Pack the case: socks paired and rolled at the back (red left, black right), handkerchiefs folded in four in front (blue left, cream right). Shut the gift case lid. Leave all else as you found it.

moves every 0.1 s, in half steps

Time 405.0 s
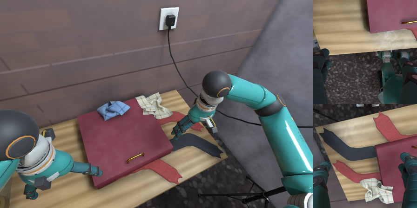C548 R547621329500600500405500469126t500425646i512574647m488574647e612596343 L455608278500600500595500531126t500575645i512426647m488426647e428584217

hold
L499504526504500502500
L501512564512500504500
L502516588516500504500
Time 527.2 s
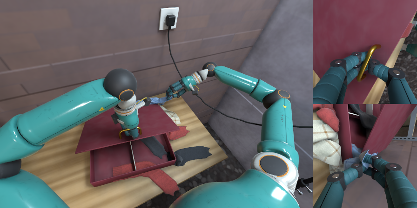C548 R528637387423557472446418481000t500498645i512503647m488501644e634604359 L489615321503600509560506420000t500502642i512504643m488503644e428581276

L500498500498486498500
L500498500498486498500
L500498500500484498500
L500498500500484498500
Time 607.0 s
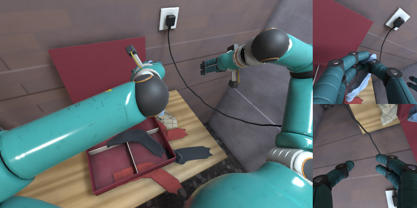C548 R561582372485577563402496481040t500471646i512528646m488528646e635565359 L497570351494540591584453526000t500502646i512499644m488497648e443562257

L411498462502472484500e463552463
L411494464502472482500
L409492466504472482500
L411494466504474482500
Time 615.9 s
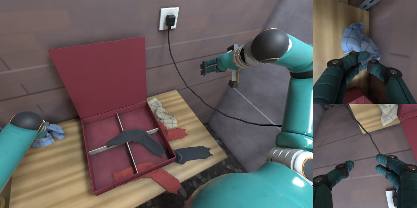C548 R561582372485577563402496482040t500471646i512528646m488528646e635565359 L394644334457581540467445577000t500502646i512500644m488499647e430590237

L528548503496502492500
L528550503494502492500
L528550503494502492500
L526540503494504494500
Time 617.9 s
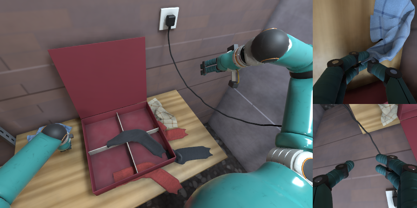C548 R561582372485577563402496482040t500471646i512528646m488528646e635565359 L411667332471590533465458584000t500502646i512500644m488499647e429593241

hold
hold
hold
hold
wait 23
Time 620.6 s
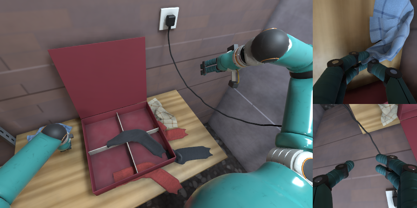C548 R561582372485577563402496482040t500471646i512528646m488528646e635565359 L411667332471590533465458584000t500502646i512500644m488499647e429593241

hold
hold
hold
Lt500472479i500517490m500522485
Lt500491491i500501498m500504494
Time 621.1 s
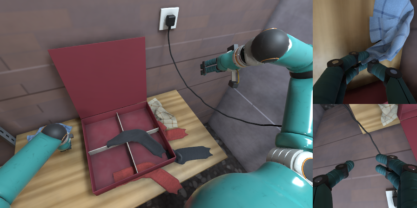C548 R561582372485577563402496482040t500471646i512528646m488528646e635565359 L411667332471590533465458584000t500502646i512500644m488499647e429593241

Lt500515499i500481502m500484499
Lt500521500i500479503m500481500
Lt500527502i500472504m500475501
Lt500516501i500484502m500484501
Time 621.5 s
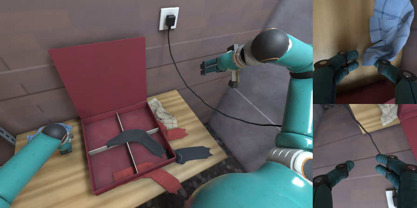C548 R561582372485577563402496482040t500471646i512528646m488528646e635565359 L411667332471590533465458584031t500525645i512476646m488478646e429593241

Lt500506500i500493500m500492500
Li500499500m500499500
Lt500499500i500501500
Li500501500
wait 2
R490520490494496498500i500499500m500499500 L506466496500496498500t500501500i500499500m500499500
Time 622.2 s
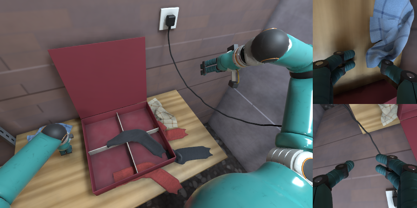C548 R561583372485577562402496481040t500471646i512528646m488528646e635565359 L412667332471590533464458584036t500527645i512473647m488474646e429593241

R482538480488494496500i500501500m500500501 L514434492500494496500t500502500m500498500
R481544476484494496500t500504499i500498500m500497500e486504506 L518422490500492494500
R481544476484494496500t500501500i500499501m500499500 L522428488498490492500i500499500
R479542476488494496500 L532448483498482490500
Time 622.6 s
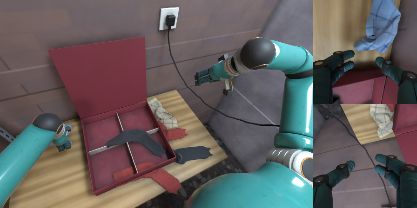C548 R556593366486584553403498477037t500473645i512527647m488527647e632567361 L416650330473591531456460581040t500529645i512472647m488472646e430590238

R479544474490496496500 L542472479498474488500
R479544474492496496500i500499500 L545484477498470488500
R479542476492496496500 L543486477498470486500
R481542476492496496500 L545486475498470486500
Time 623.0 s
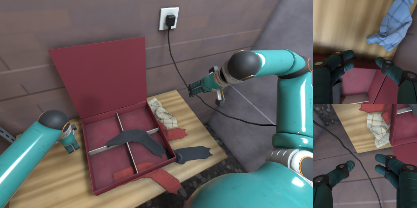C548 R552602361487587547403499474038t500472645i512527647m488527647e626568363 L426647324476594524436466569040t500529645i512472647m488472646e430588236

R481542476492496496500t500501500i500498500m500499500 L545486473496470486500
R481542476492496496500i500499500 L545486475496470486500
R479542474492496496500 L545486477498470486500
R481544474492496496500e472506505 L545486477498470486500
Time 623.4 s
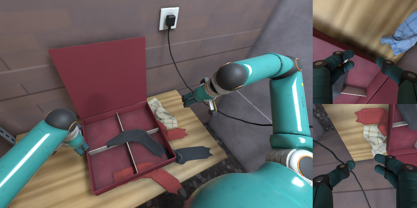C548 R547612355489590542404501471036t500473645i512526647m488526647e620571365 L436644319481597518419474552040t500529645i512472647m488472646e430587235

R481542474492496496500e474506505 L545484477498470486500t500501500i500499500m500499500
R481540474492496496500e472510505 L544484479498470486500
R483542474492496496500t500501500i500499500m500499500e470514507 L542484479496470486500e504490498
R483542476492496496500e470514507 L542484479496470486500
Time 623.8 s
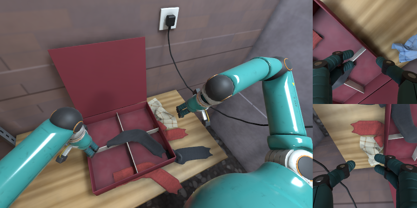C548 R543621349491593536405503469035t500473645i512525647m488526647e613573366 L445640314487598513407484533041t500530645i512471647m488471646e431586235

R483542476492494496500 L542486479498470488500
R483544476492496496500 L540502481496470490500
R483542478492496498500 L536514485494472492500
R483538478494496498500 L534518485492472492500
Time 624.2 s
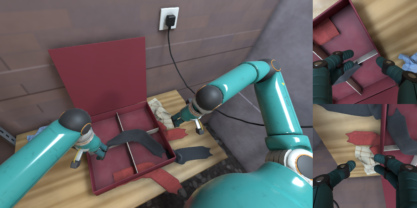C548 R540630344492595531406503465034t500474645i512525647m488525647e607577368 L454641310492599508401491512042t500530645i512471647m488471646e431585236

R485536476494496498500 L534518485492470492500
R485538476494498500500 L536518485492470494500
R485540478494498500500t500501500i500499500m500499500 L538520485492470494500
R486540480494496498500 L538520485494470494500
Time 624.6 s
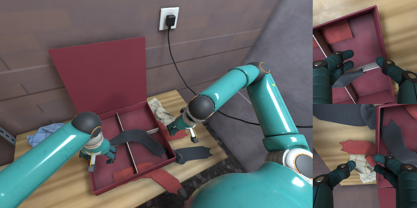C548 R536639339493596527407503463033t500474645i512525647m488525647e601581369 L462645306496600500401496489042t500530645i512471647m488471646e431585239

R486538480494496498500 L536518483494472494500
R488538478494496498500 L536518483492472492500
R488536478494496500500 L536520485492470492500
R486536478494496500500e478516500 L534520485494470494500
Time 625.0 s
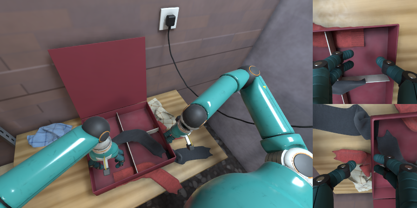C548 R534646334493597523408503461032t500475645i512524647m488524647e595586369 L469649303501600495405499470042t500530645i512471647m488471646e431585242

R488534480494498498500 L530518485494474494500
R492522486 L518512490496484496500
R498508496498500500500
R500500500 L502500500
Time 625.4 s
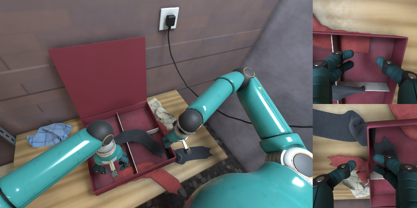C548 R532651332494598520409502460032t500475645i512524647m488524647e592588369 L474651301504600493409501458042t500530645i512471647m488471646e430586243

hold
R500502500 L500502500
R498510502 L502516500500500498500
R498518502 L504530498500500496500
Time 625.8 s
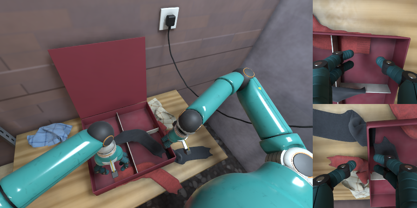C548 R532652332494598520409502460032t500475645i512524647m488524647e592589369 L474653301505600493409502458042t500530645i512471647m488471646e430586243

R498524504 L506538496502500496500
R498524504 L506540496502500496500
R498524504 L506538496502500496500
R498522506 L506536496502500496500
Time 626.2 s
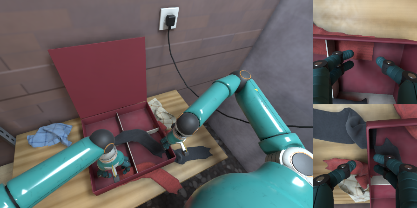C548 R532657333494598520409502460032t500475645i512524647m488524647e591592370 L476662300508600494409505458042t500530645i512471647m488471646e430589243

R498524506 L504532496
R498526504 L502528500
R498526504 L500526500
R500524504 L500522500
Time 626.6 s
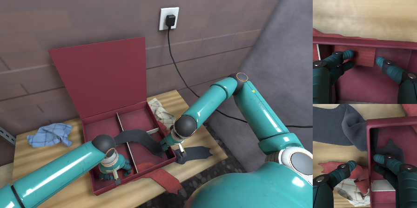C548 R531663334494598520409502460032t500475645i512524647m488524647e591596370 L476668299509599494409506458042t500530645i512471647m488471646e429591244

R500516502 L500514500
hold
hold
hold
R494496498t500502500i500498500m500498500 L500502498
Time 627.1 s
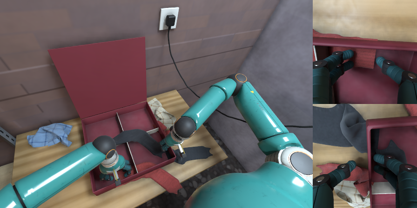C548 R531664334494598520409502460032t500475645i512524647m488524647e591597371 L476669300509599495409506458042t500530645i512471647m488471646e429591244

R488494496t500506499i500495499m500496499 L502506496
Rt500502500i500498500m500498500
Rt500499500i500501500m500501500
R500500500m500501500
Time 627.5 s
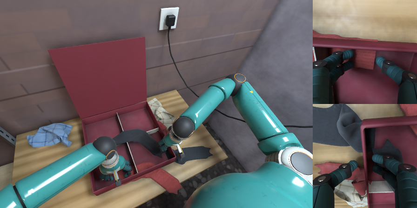C548 R530663333494598520409502460028t500477645i512522647m488522646e590597370 L476670299508600495409505458041t500530645i512471647m488471646e429591244

Rm500501500
Rt500503500i500497500m500496500
R498500500t500508498i500494498m500495499 L500504498t500495499i500504499m500504499
Rt500502500i500497500m500498500 L500506498t500488497i500510498m500509498
Rt500504500i500496500m500496500 L504506500500500498500t500478493i500517495m500517496
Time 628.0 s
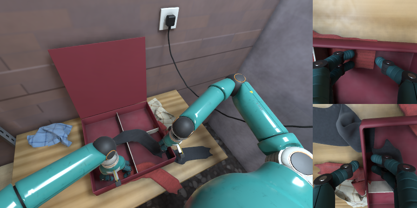C548 R529663333494598520409502460021t500481644i512519646m488519646e589597370 L476670299508600495409505458035t500526644i512475646m488474646e429591244

Rt500502501i500497501m500497501 L508506502t500469486i500524491m500524492
Rt500503501i500496501m500496501 L508504502t500474488i500523492m500524492
Rt500504500i500495500m500496500 L508502502t500483492i500517494m500519493
Rt500505500i500495500m500495500 L508500502t500488496i500515496m500514496
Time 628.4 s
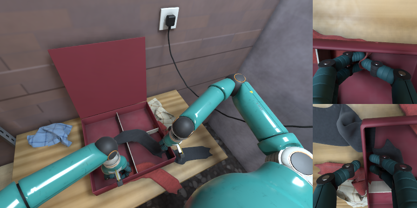C548 R529663333494598520409502460014t500484645i512515647m488516647e589597370 L478670300509599495409506458000t500503636i512492641m488492641e429592245

Rt500505500i500494500m500494500 L508500502t500487494i500515494m500515494
Rt500504500i500495500m500495500 L506500502t500486493i500516493m500516493
Rt500505500i500494500m500494500 L502500502t500484492i500517492m500517492
Rt500505500i500494500m500494500
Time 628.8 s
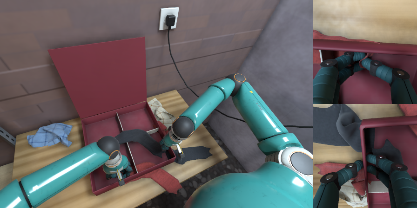C548 R529663333494598520409502460003t500490645i512510647m488510647e589597370 L479670300509599495409506458000t500503638i512493643m488492643e429592247

Rt500505500i500499499m500499499 L500500500t500484491i500518492m500518492
Rt500507497i500493497m500493497 Lt500483490i500519491m500519491
Rt500519489i500483491m500483491
Rt500528481i500474486m500474486 Lt500482489i500520490m500519490
Rt500529479i500473484m500473485
Rt500529480i500473485
hold
L502500500
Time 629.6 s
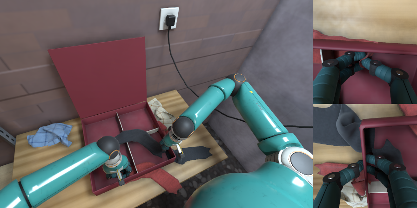C548 R529663333494598520409502460000t500493644i512508646m488508646e589597370 L479670300509599495409506458000t500503639i512493644m488493644e429592246

L504494498
L508486498t500481489e502488500
L508480498m500520490
L508478498
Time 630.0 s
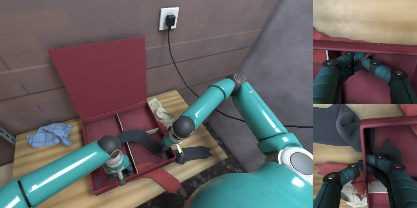C548 R529663333493598520409502460000t500493644i512508646m488508646e589597370 L480667300509599495409506458000t500502639i512493644m488492644e429590246

L508480498t500481488i500521489
L508480500m500521489
hold
Lt500480488
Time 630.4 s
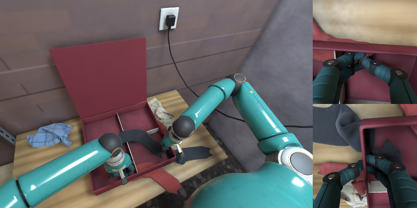C548 R529663333493598520409502460000t500493645i512508646m488508646e589597370 L482664299509599495409506458000t500502640i512493645m488493645e430589246

L500498500
Lt500480487
Li500522488m500522488
Lt500480487
L504494500
L508486500
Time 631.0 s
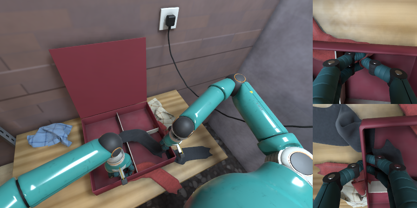C548 R529663333493598520409502460000t500493645i512508646m488508646e589597370 L482663299509599495409506458000t500502640i512493645m488493645e430589246

L512480498
L514478498
L514478500
L514478498
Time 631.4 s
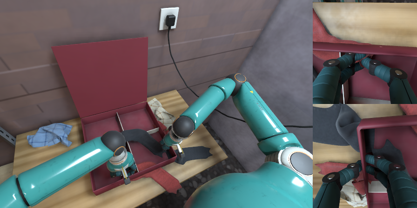C548 R530663333494598520409502460000t500492645i512507646m488507646e590597370 L484659299509599495409506458000t500502640i512494645m488493645e430588247

L510482498
L506488500
Rt500531479i500476486m500476486
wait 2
L508488502
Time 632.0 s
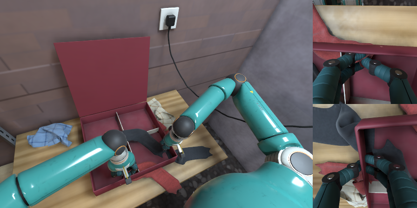C548 R530663333494598520409502460000t500492645i512506646m488506646e590597370 L485657298509599495409506458000t500502640i512494645m488493645e430587247

L514478500
L516472500
L518472500t500479486
L518474502
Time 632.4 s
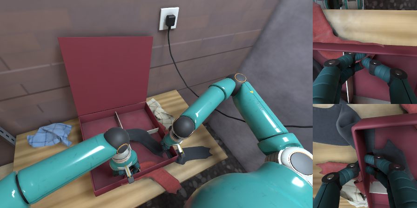C548 R530663333494598520409502460000t500491645i512505646m488506646e590597370 L488653298509599495409506458000t500503640i512494645m488493645e431585248

Ri500477487m500477487 L516478500
L512484500
Rt500532478i500478488
hold
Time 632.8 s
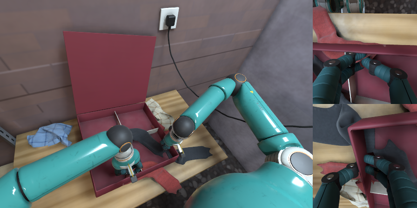C548 R530663333494598520409502460000t500491645i512505645m488506646e590597370 L490650298509599495409506458000t500502640i512494645m488493645e431584249

hold
hold
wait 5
L496506504
L490516504
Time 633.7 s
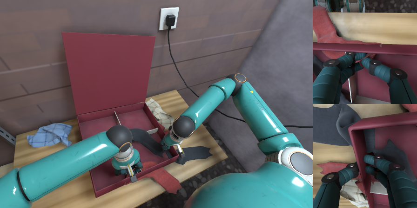C548 R530663333494598520409502460000t500491645i512505645m488506646e590597370 L489652298509599495409506458000t500502640i512494645m488493645e431585250

L488520502
L486522500
L486522500t500481488i500520489m500520489
L486518502t500485492i500516492m500516492
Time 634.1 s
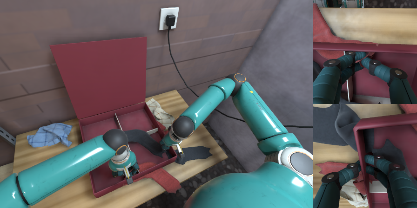C548 R529663333494598520409502459000t500492645i512506646m488507646e590597370 L486657298509599495409506458000t500502640i512494645m488493645e430587248

L486516502t500483490i500518490m500519490
L488516504t500480487i500521488m500521488
L488514506t500478486i500523487m500523487
L488514506
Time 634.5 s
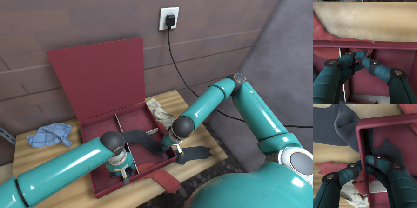C548 R529663333494598520409502459000t500492644i512506646m488507646e589597370 L484660299509599495409506458000t500502641i512494646m488493646e430588247

L488518504e500498498
L488520504
L492516504
L494514502
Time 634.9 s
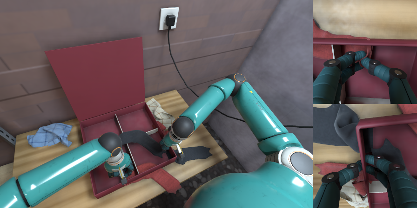C548 R529663333494598520409502459000t500492644i512506646m488507646e589597370 L481664300509599495409506458000t500502641i512494646m488492646e430589247

L494512502
L496510500
L496510500
L496510502
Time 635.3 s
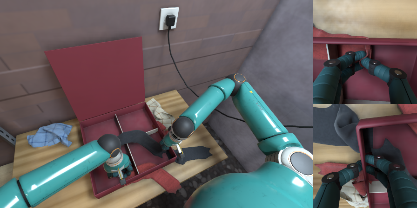C548 R529663333494598520409502459000t500492644i512506646m488507646e589597370 L480667300509599495409506458000t500502641i512494646m488492646e430590247

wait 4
Rt500526484i500481491m500480490
Rt500511495i500493497m500492497
Rt500499500i500501500m500501500
Rt500498500i500502500m500502500
Rt500497500i500502500m500502500
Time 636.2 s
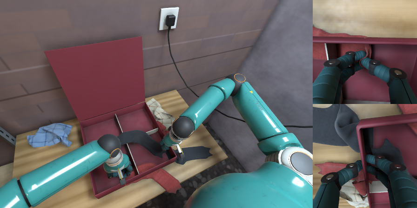C548 R529663333494598520409502460001t500490645i512508647m488509647e589597370 L480667300509599495409506458000t500502641i512494646m488492646e429590247

Rt500496499i500503499m500503499
Rt500490500i500512499m500511499
Ri500511500m500510500
Rt500494501m500507501
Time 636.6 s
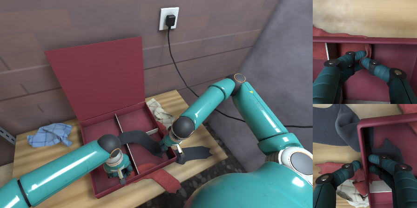C548 R529663333494598520409502460019t500482645i512517646m488517646e589597370 L480667300509599495409506458000t500502641i512494646m488492646e429590247

Ri500503501
R500498500
R500480500t500499500
R500460500
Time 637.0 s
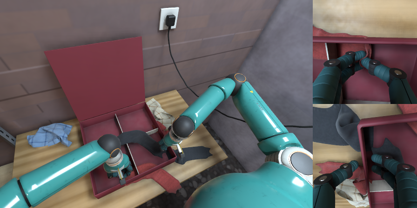C548 R529662333494598520409502460024t500479645i512520647m488520647e590596370 L480667300509599495409506458000t500502641i512494646m488492646e429590247

R500452500e506462494
R496452498t500502500i500498500m500498500e506466496
R476470493494498508500t500505499i500495499m500496499e500490498
R454490491490494518500t500502501i500497500m500497500
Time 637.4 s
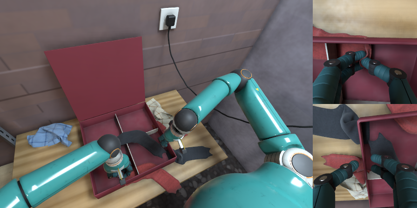C548 R527652332491598518409499459021t500481645i512518647m488518647e590590369 L480667300509599495409506458000t500502641i512494646m488492646e429590246

R446504491488494522500t500503499i500496499m500496499
R444506489485494524500t500512496i500490497m500490497
R444500489485492524500t500502500i500499500m500499500
R446500489486492522500t500508497i500494498m500494498
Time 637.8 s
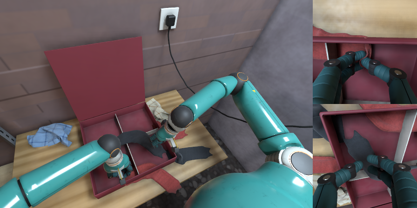C548 R515653330474596507413480456006t500489643i512511645m488512645e590596370 L480667300509599495409506458000t500502641i512494646m488492646e429590247

R452512491486496518500t500497503i500501502m500501502
R458528493488498512500t500503500i500497500m500498500
R462536493488498508500t500511495i500491496m500491496
R462536493488498506500t500503501i500496501m500496501
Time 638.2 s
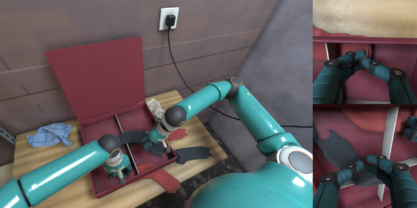C548 R505658328465594497416467456000t500492643i512509645m488509645e588604370 L480667300509599495409506458000t500502641i512494646m488492646e429590247

R462534495488498508500m500499502e488530498
R462534493488498508500t500498504i500500503m500500503
R476532495t500502501i500497500m500496500
R488530498498500502500t500509496i500492497m500493497
